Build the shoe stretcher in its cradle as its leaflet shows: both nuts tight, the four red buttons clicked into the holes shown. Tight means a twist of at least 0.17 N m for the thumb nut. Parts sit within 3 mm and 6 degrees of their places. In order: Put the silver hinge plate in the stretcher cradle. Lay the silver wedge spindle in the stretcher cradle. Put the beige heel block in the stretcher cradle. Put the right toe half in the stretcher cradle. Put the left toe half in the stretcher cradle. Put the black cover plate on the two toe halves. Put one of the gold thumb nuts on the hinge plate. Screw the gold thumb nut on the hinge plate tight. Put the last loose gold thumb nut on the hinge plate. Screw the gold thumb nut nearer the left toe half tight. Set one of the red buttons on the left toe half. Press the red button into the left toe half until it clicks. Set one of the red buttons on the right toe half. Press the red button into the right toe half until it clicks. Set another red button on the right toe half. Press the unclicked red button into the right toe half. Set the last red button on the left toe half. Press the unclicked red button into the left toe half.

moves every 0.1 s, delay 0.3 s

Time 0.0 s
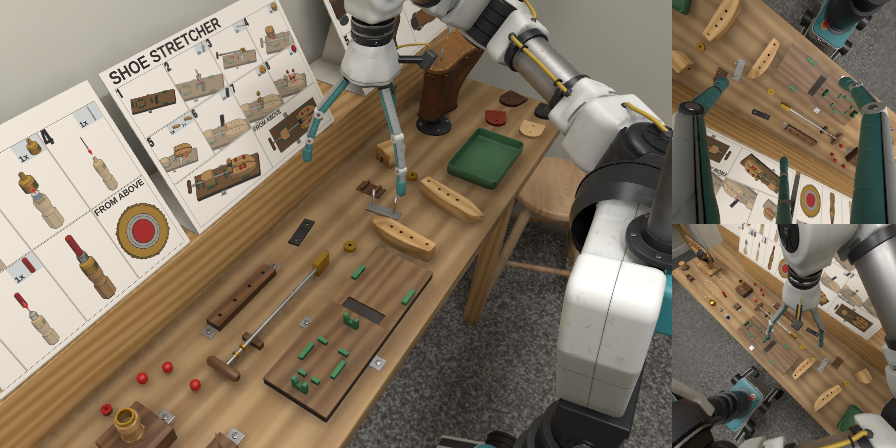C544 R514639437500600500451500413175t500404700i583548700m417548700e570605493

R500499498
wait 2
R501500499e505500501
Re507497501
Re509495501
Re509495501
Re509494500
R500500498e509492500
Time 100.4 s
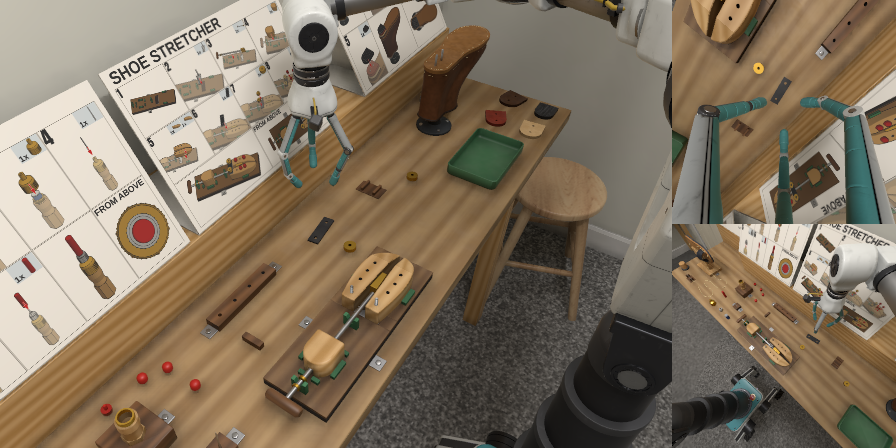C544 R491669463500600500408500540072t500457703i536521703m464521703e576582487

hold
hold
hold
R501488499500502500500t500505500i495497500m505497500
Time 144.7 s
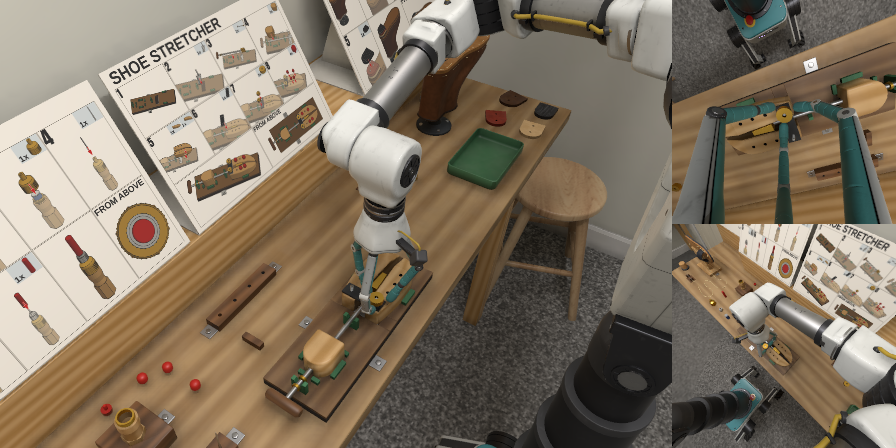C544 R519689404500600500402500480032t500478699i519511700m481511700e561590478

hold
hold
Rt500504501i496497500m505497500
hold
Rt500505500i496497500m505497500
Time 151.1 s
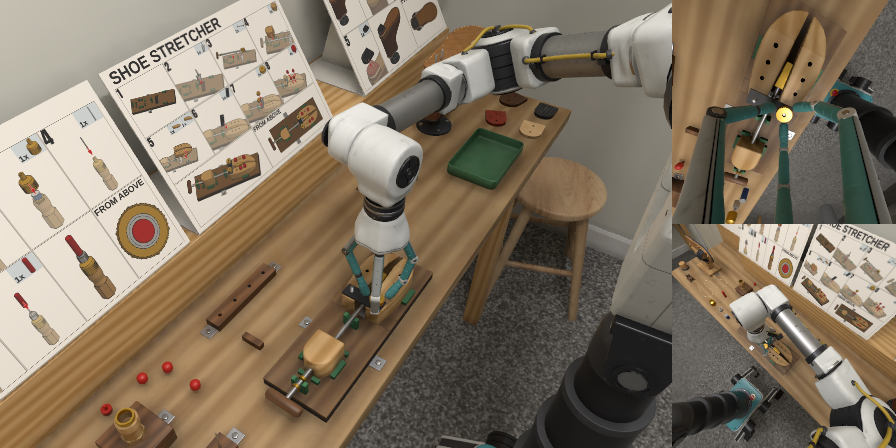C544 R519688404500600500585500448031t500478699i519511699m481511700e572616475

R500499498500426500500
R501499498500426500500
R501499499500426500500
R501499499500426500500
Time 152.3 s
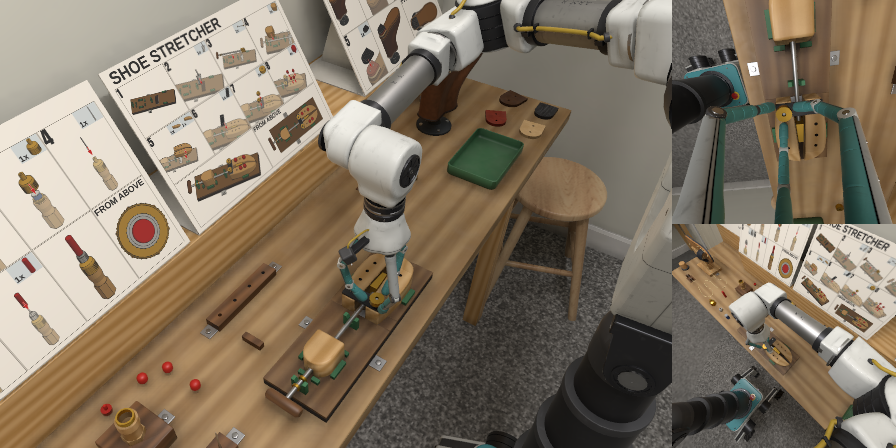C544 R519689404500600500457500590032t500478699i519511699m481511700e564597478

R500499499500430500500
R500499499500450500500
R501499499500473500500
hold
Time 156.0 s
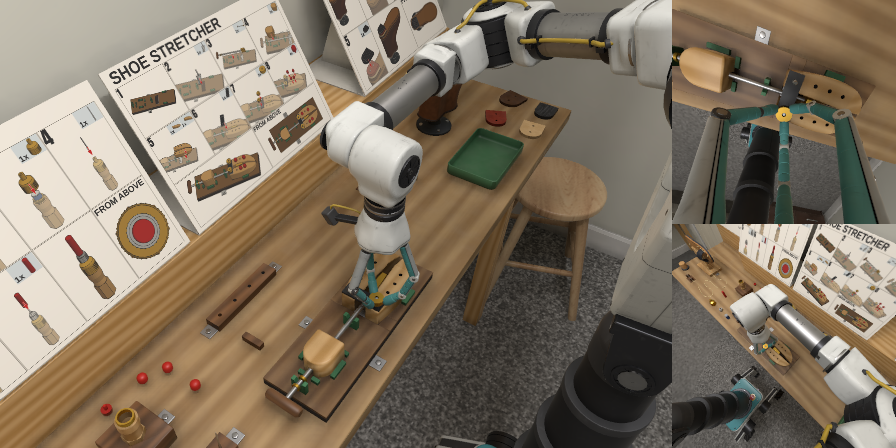C544 R519689405500600500578500563018t500484698i514508699m487508699e569606477

R501498498500574500500e509517496
R501498498500574500500
R500498499500574500500
R500499499501574500500i475489490m523482488
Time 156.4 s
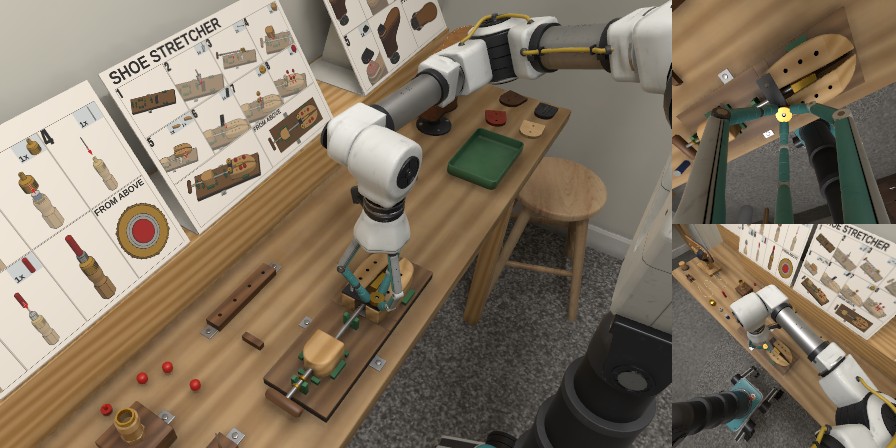C544 R519689405500600500599500483018t500484699i513508699m487508699e571613476

R500499499501574500500
R501499499501573500500
R500498499500561501500
R501498499500538500500i478487490m525483488
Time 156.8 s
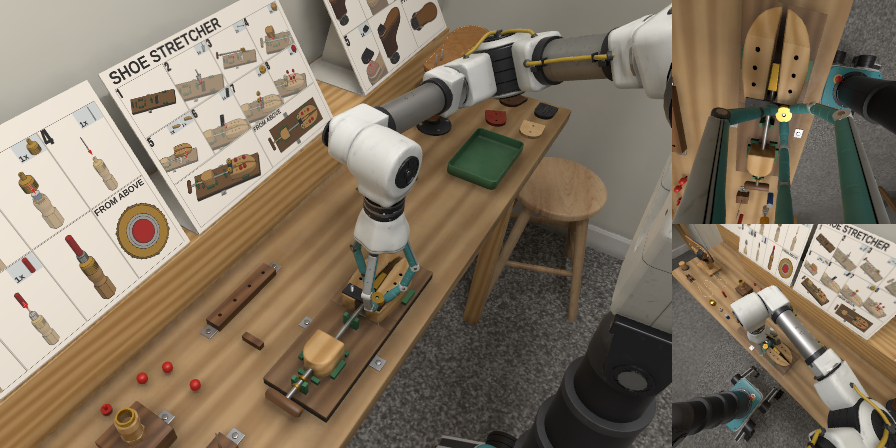C544 R519689404500600500552499415018t500484698i513508699m487508699e574619474

hold
R500499499501505500500
hold
hold
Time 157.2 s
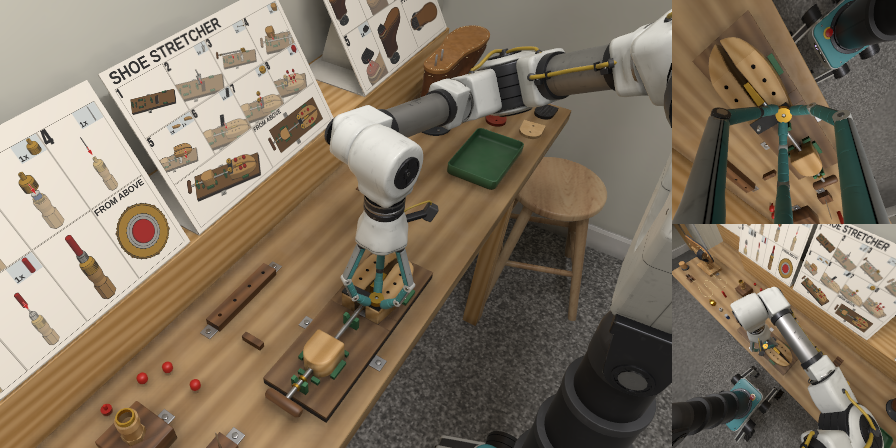C544 R519689404500600499483499401019t500484698i512509699m485507699e577626471

hold
R500498499500496500500t500514495i484489493m520488492
R500498499500489500500t500505499i494496498m507496498
R500498499500468500500t500499500i501500500m499500500
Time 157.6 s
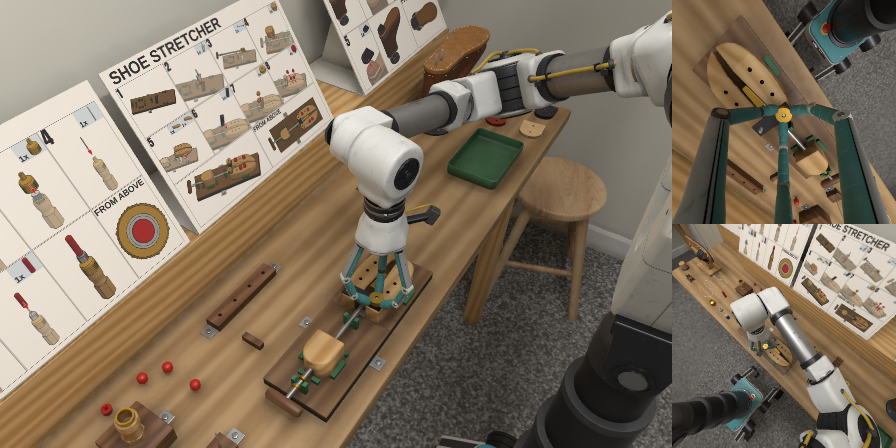C544 R519689404500600500479500402019t500484698i512509699m485507699e577626471

R500499499500447500500t500499500i501501500m499501500
R500499499500432500500t500499500i502500500m499502500
R501499499500426500500t500498500i502500500m498502500
R501499499500424500500t500497500i502500500
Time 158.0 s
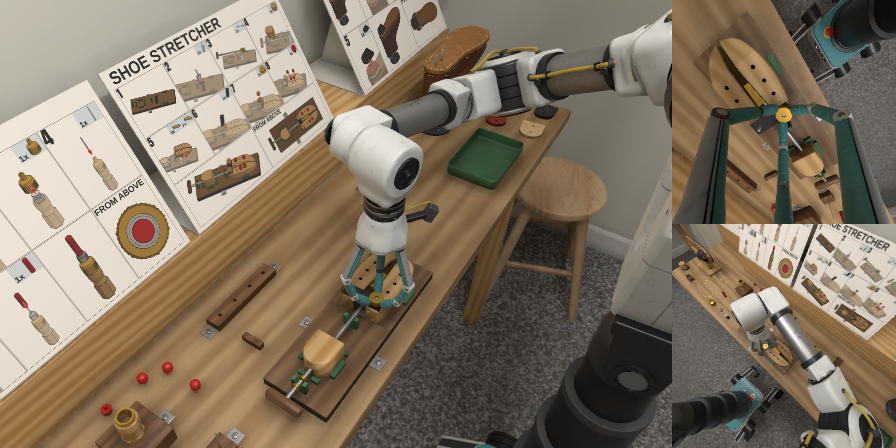C544 R519689404500600500491500400021t500483699i513510699m484507700e577625471

R501499499500423500500
R500499498500423500500i503501500m498502500e490475508
R500498498500423499500t500499500
R500498498500423500500i503500500
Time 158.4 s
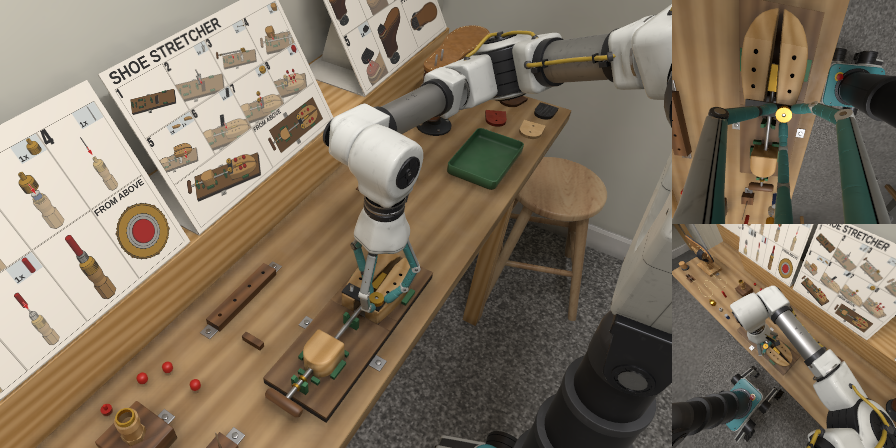C544 R519689405500600500557500418025t500481699i515510699m483509700e574618474

R500498498500424500500t500499501m500501500
R501499499500424500500
R501499499500424500500
R501500499500423500500
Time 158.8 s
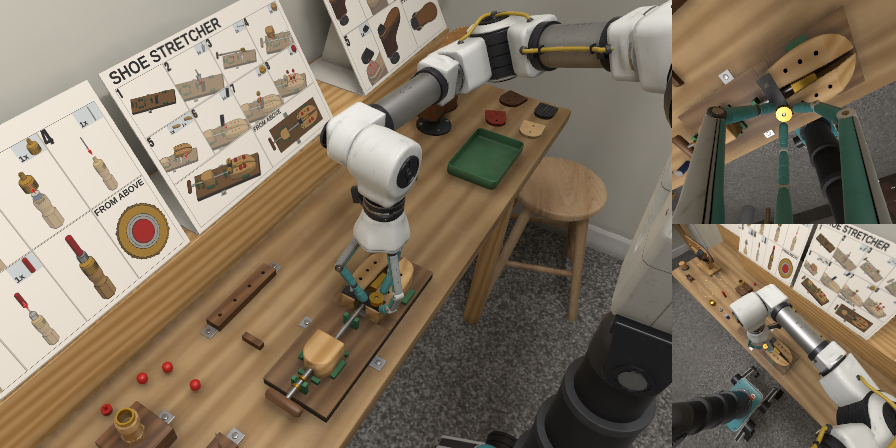C544 R519689405500600500600500504031t500479699i518511699m480511700e570610476

R500499499500423500500
R500499499500423500500
R500499499500423500500
R501499499500423499500
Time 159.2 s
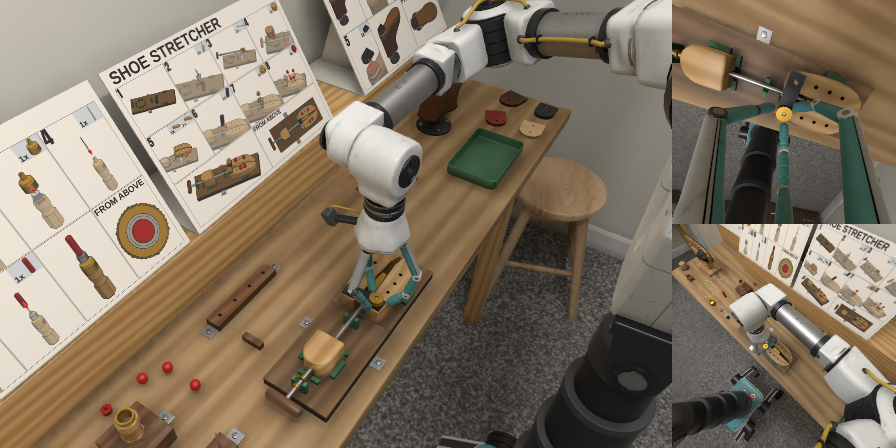C544 R519689405500600500561500580032t500478700i519511699m481511700e568604477

R500499498500423499500
R500498498500423500500e493481501
R499498498500424500500
R500499499500424500500
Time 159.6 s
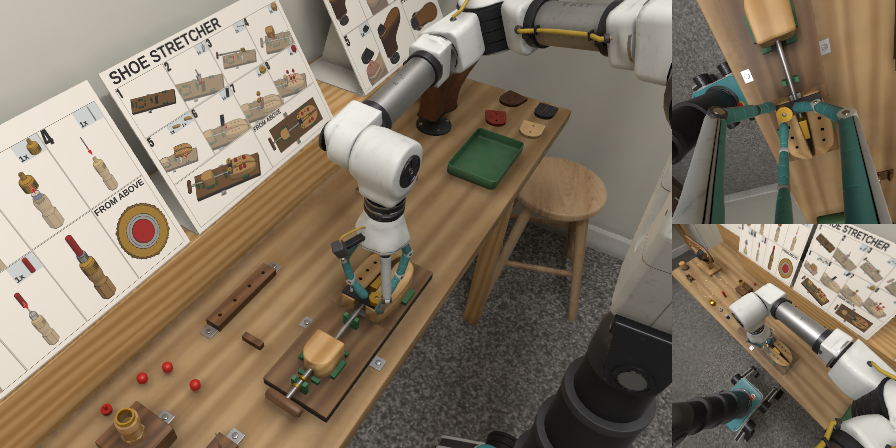C544 R519689404500600500476500597032t500478700i519511699m481511700e565599478

R501499499500423500500
R501499499500423500500
R501499499500427500500
R500499499500448499500
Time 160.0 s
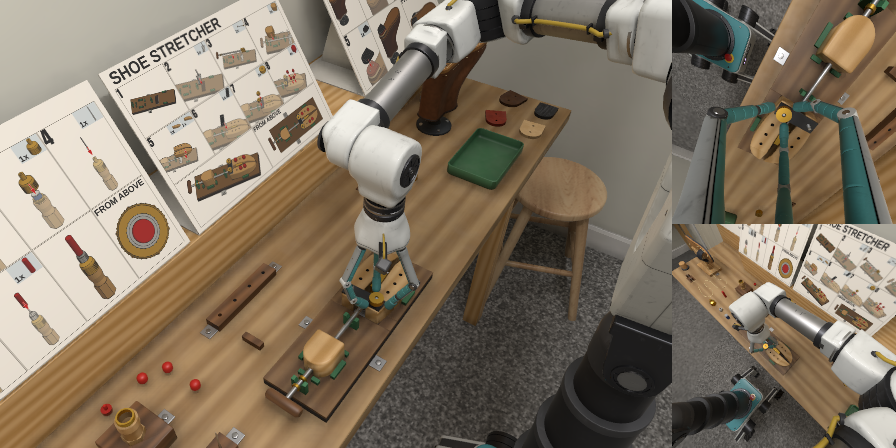C544 R519689404500600500415500553032t500478700i519511699m481511700e562593478

R500499498500472499500
hold
hold
hold
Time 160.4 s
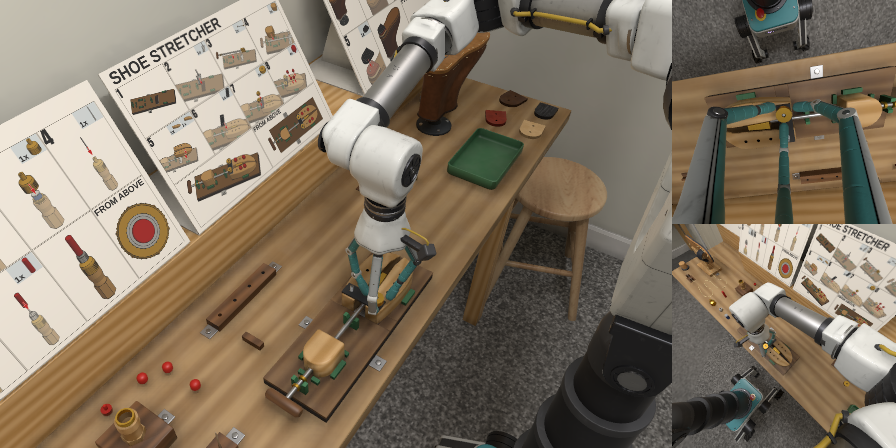C544 R519689404499600500405499470032t500478700i519511699m481511700e561588478

hold
Rt500506500i496498500m505497500
hold
Rt500506500i496498500
Rt500501499i496498500m501500499
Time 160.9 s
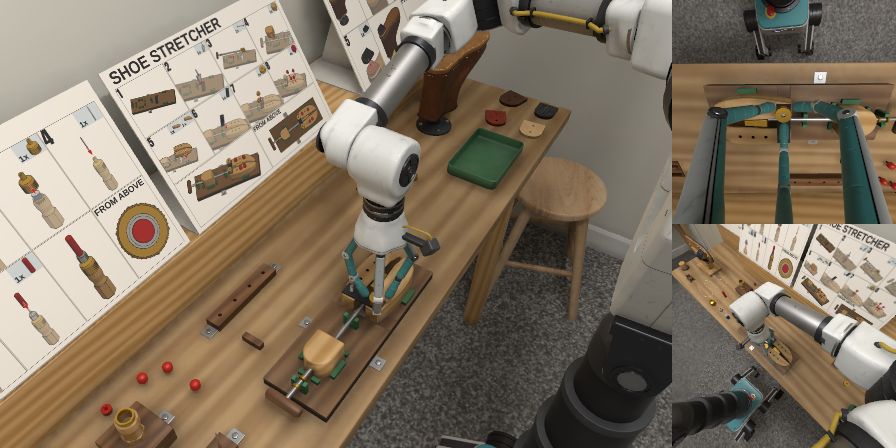C544 R519689404500600500410500456032t500478700i519511699m481511700e560588477

R500499499500512501500i496498500
R500500499501534501500i496498500
R500500499501554500500t500508498i494496498m508495498
R501499499500566500500t500518494i482490492m519488493
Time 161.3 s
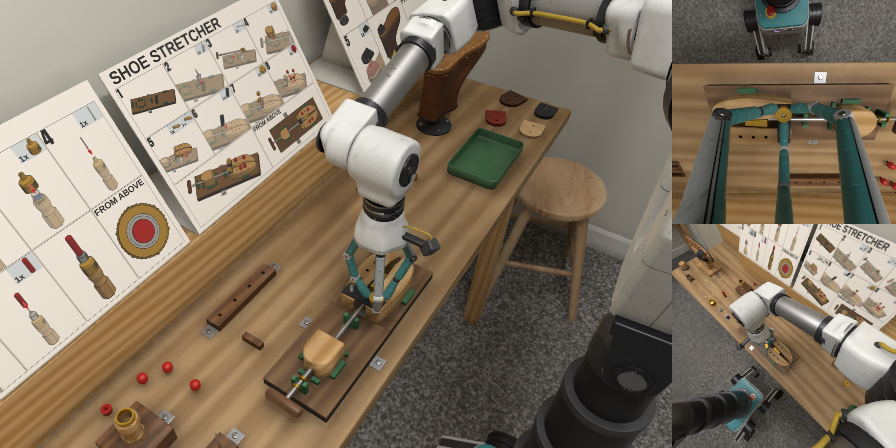C544 R519689404500600500410500457023t500483700i515509699m484510700e560588477

R500499499500570500500t500525490i471484485m529481486e508511503
R500499500500571500500t500519493i476489489m522483490
R500499499500572500500m521482490
R500499499500572500500t500519493i474489489m522480489
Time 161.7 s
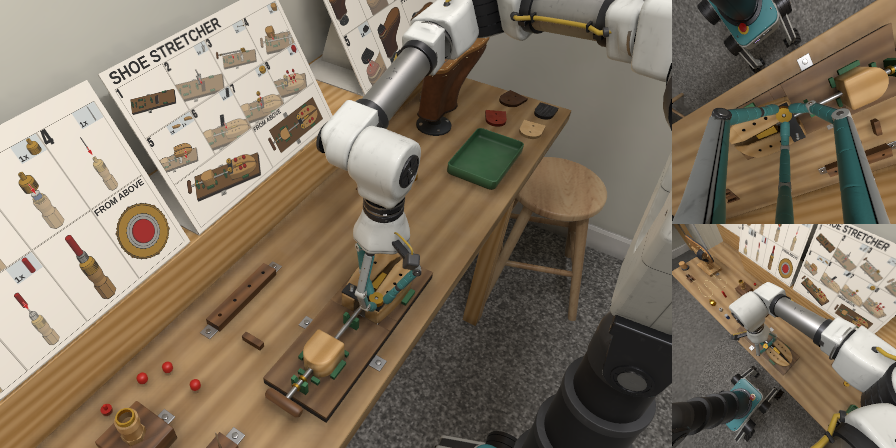C544 R519689404500600500401500514019t500485699i514506699m487511699e561591477

R500499499501572501500t500522492i471488487m525478487
R500499499501571501500t500524491i468486485m529476485
R501499499501571500500t500526490i467485484m531475484
R501498499500571500500t500525490m531475483
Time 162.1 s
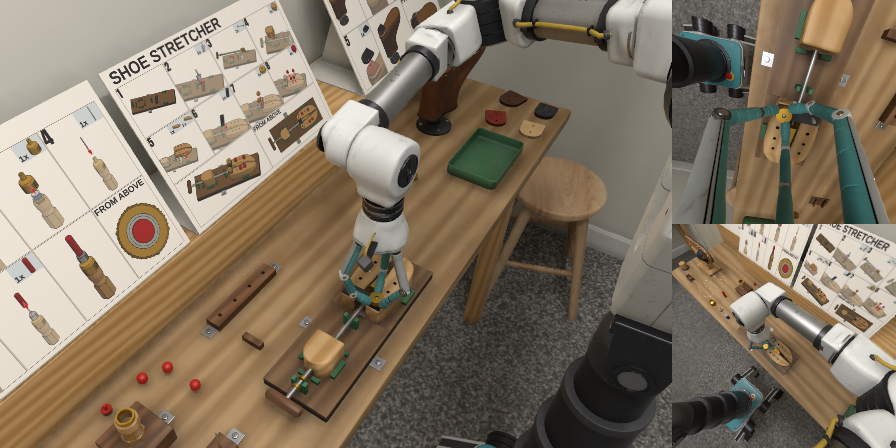C544 R519689404500600500443500582018t500486698i513506699m487511699e564595478

R501498499500572500500
R501498498500572501500
R501498498500572501500e508514499
R501499498500571500500m530474483
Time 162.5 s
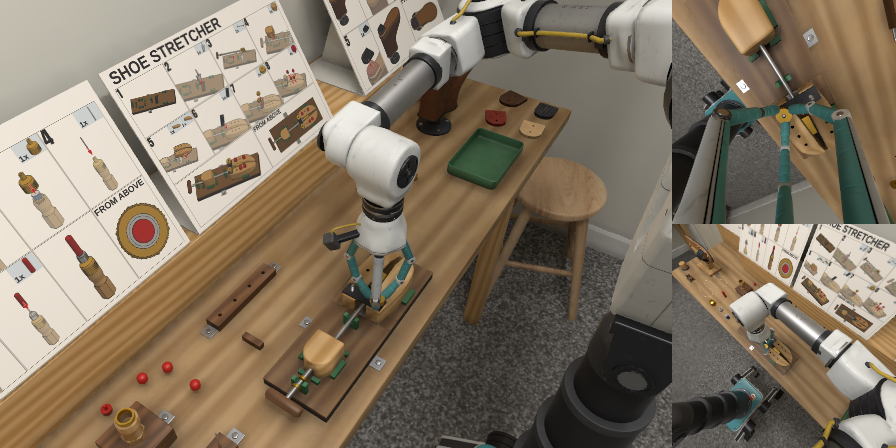C544 R519689405500600500521500598017t500486698i512507699m486510699e566601478

R501498498500571500500i467486483
R501499498500571500500
R501498498501572500500
R501498498501572500500
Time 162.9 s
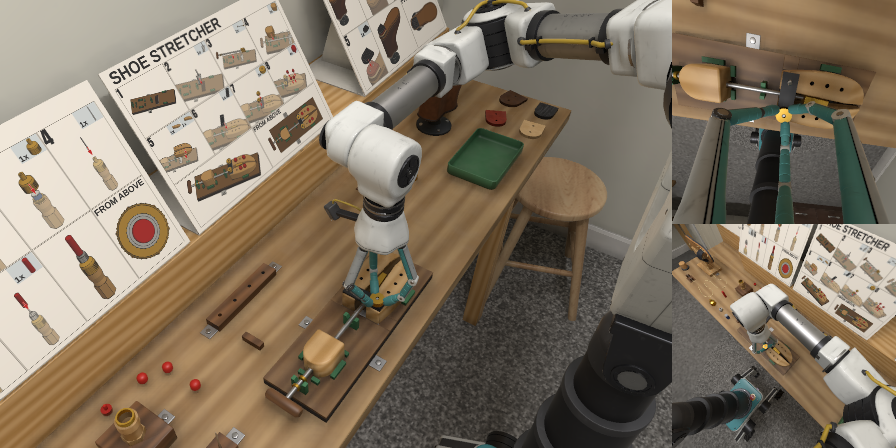C544 R519689405500600500586500550017t500486698i512507699m486510699e569606477

R501498497501559500500
R501498497500537500500
hold
hold
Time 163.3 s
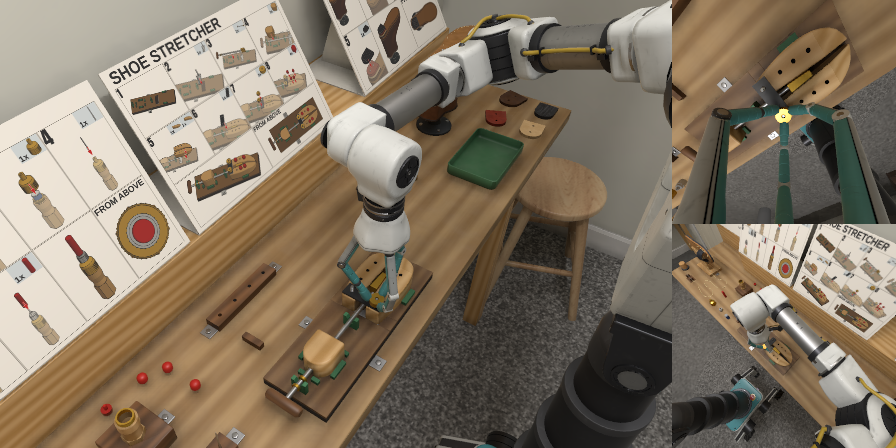C544 R519689405500600500596500471017t500485698i511507698m485509699e571612476

hold
hold
R500498497501522500500
R500498497501544500500
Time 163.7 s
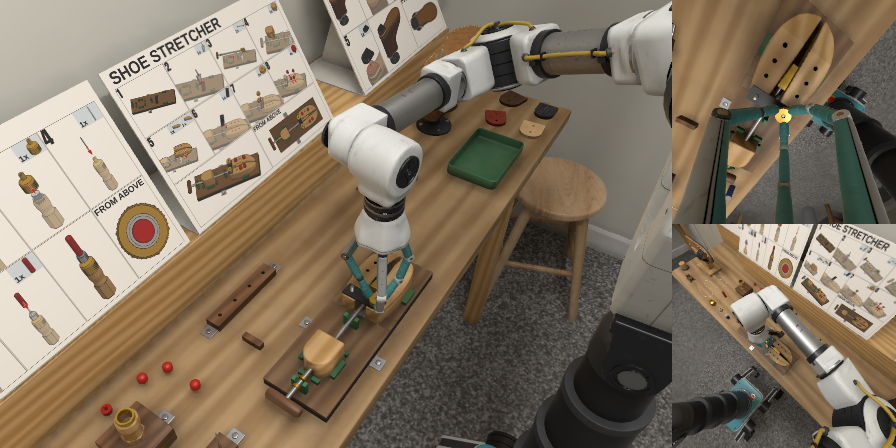C544 R519689405500600500587500450017t500485698i511507698m485509699e573615475

R500498497500561500500
R500498498500566501500
R499498499500568501500e509517495
R499498499501565500500i468485485m530474483
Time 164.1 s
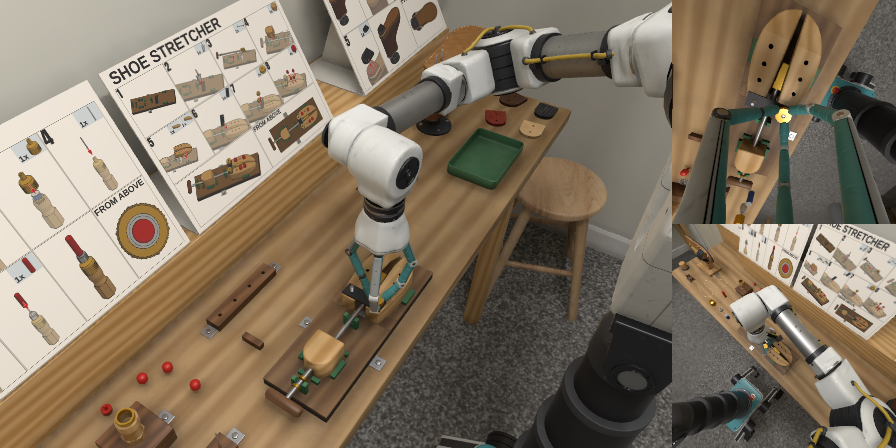C544 R520689405501600500569500427017t500485698i511507698m485509699e573617474

R499499499500547500500
R499499499500526500500
hold
hold
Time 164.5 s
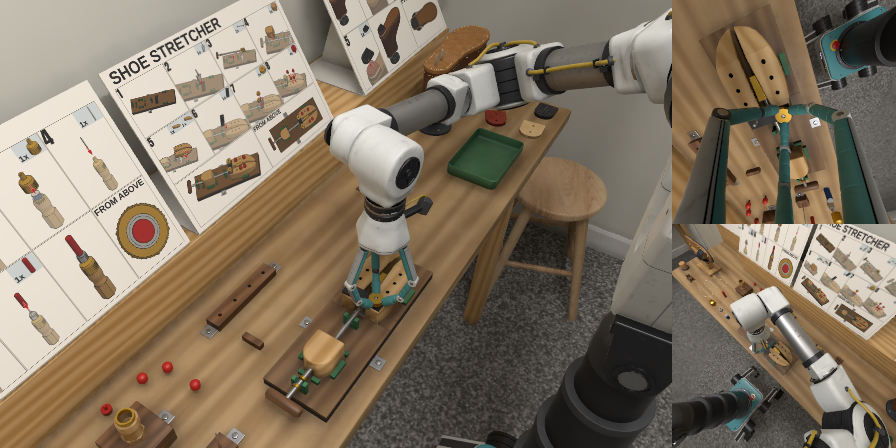C544 R519689404500600500500500400017t500485698i511507698m485509699e576623472

Rt500525491i467487485m529473483
R500499499
R500499499501498500500t500513496i483493493m515486493
R500499499501494500500t500500499i500499500m501500500
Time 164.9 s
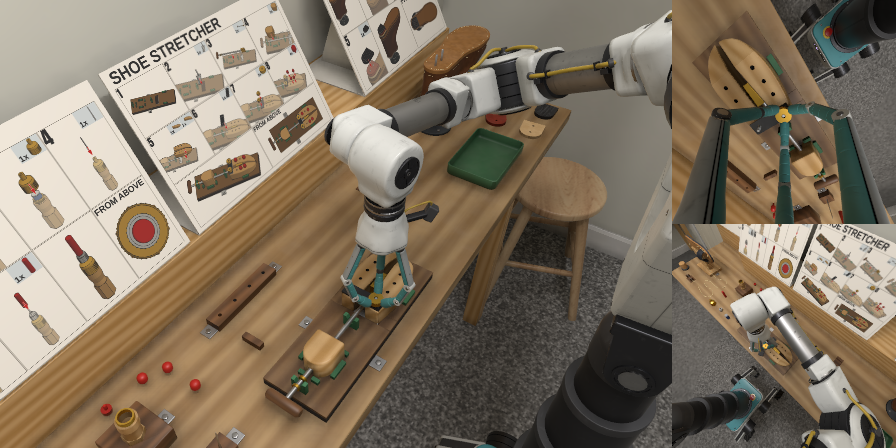C544 R519689404500600500486500401017t500485698i512506698m486509699e577625472

R500499499501481500500t500499500i501500500m499500500
R500499499500462500500t500499500i501501500m499501500
R500499499500445500500t500499500i501501500m498501500
R500499499500436500500t500498500m498501500
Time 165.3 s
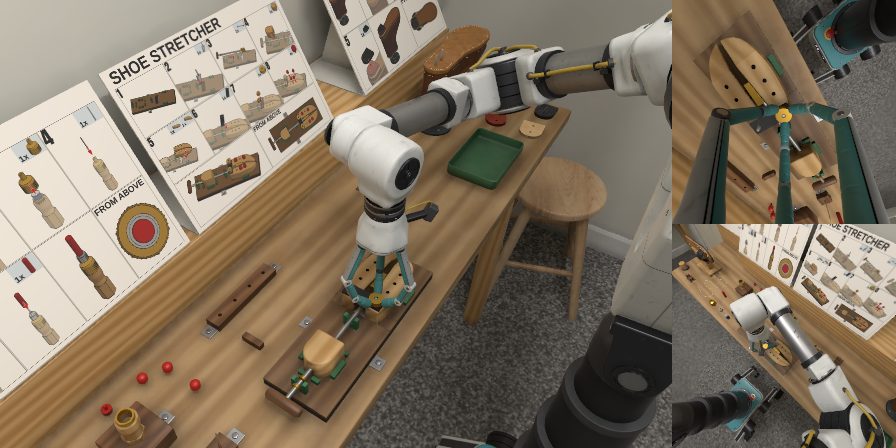C544 R519689404500600500490500400020t500484698i514507699m485510699e576625472

R500499499500433500500t500498500i501500500m498501500
R500499498500432499500
R501499498500432499500
R500499498500432500500t500499500i502501500
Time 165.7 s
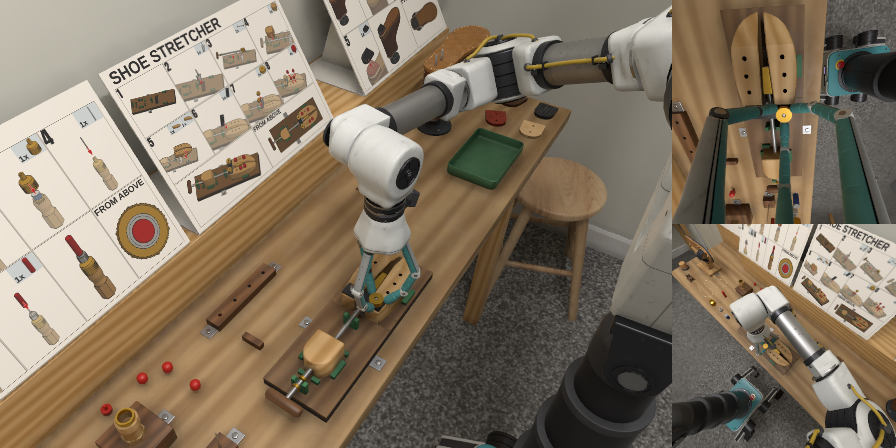C544 R519689405500600500548500412025t500482699i515509699m483511699e574620473

R500499498500432500500t500498500i503502500m499500500
R500499499500432500500
R501499499500443500500
R500499499500464500500t500499500i501501500
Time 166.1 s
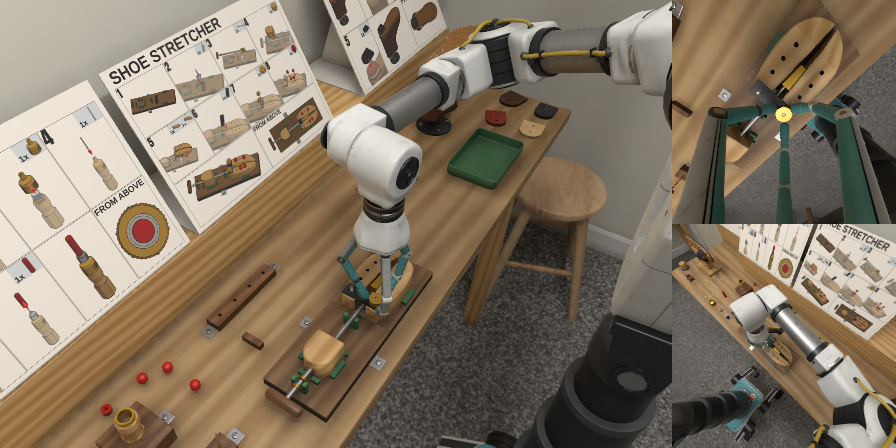C544 R519689404500600500596500472028t500480699i517509699m482512699e571614475

hold
hold
Rt500499500
hold
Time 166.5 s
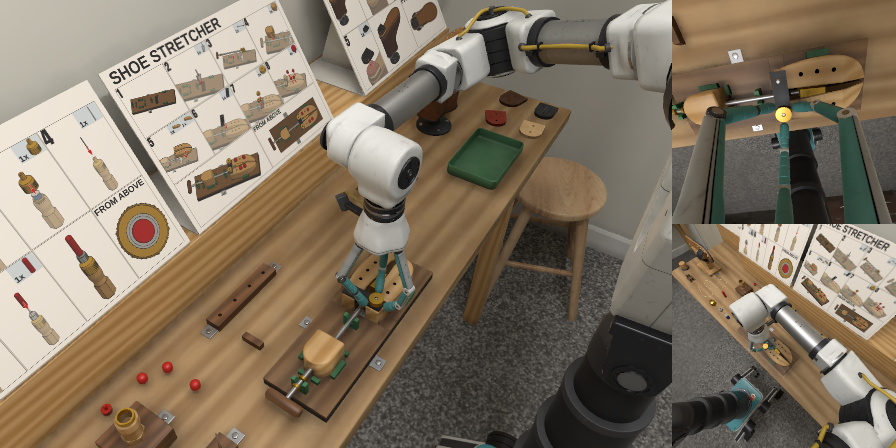C544 R519689405500600500595500531031t500478699i519511699m481512699e570609477

Rt500501500i498499500m502498500
Rt500503500i496498500m504497500
hold
Rt500503500i497498500m504498500
Rt500503500i497498500m504498500
Rt500503501i497498500m504497500
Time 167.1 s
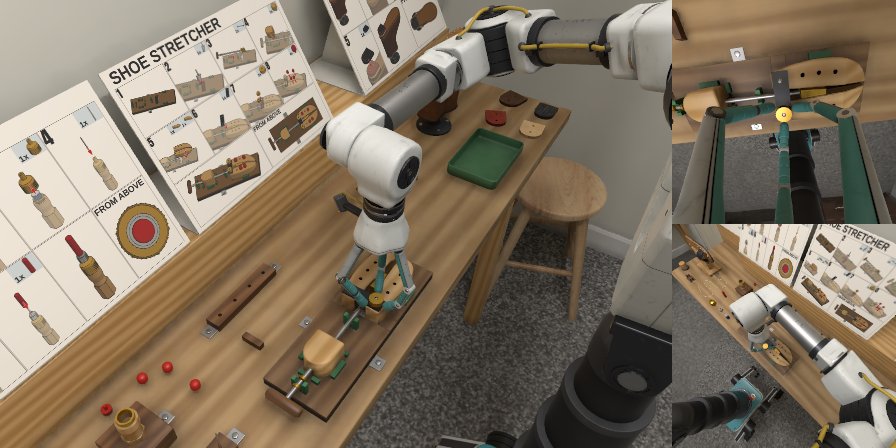C544 R519689404500600500595500532030t500478699i518511699m482511699e569609477

Rt500503501i501500500m499500500
Rt500508497i489493495m512493495
Rt500518493i476486490m525486489
Rt500525489i466480483m535480482
R501499499500504500500t500521492i471483487m530482486e501496502
R501499499500521500500t500516494i478487491m523486490e503502500
R501499499500542500500
